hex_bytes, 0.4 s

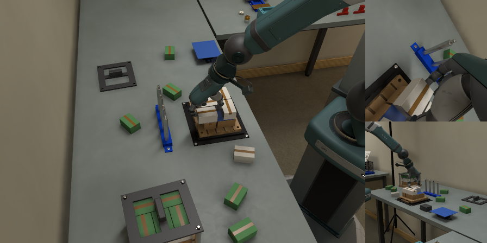R 70 675 691, 17 95 25, -95 23 -20, 42, tips 15 8 124, 15 86 125, 6 43 74. Base. Camera 769, 0 72 69, 100 1 0

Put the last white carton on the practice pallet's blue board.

80F721831800800800905800800800800800800800800800800800800
